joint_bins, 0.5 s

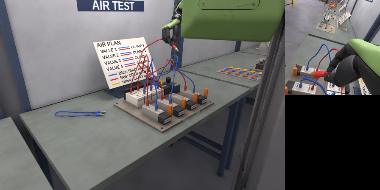R joints -59 104 43 93 68, 308 -576 1205, -17 27 -95, 58 80 12, 0, tips 20 38 125, 21 57 125, 6 32 90, -11 41 109. Torso joints 932. Base. Camera 38 475 1361, 35 -85 -39, -92 -39 0

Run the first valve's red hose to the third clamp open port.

127 122 122 128 108 1 128 128 128 128 128 128 128 128 128 128 128 128 128 128 128 128
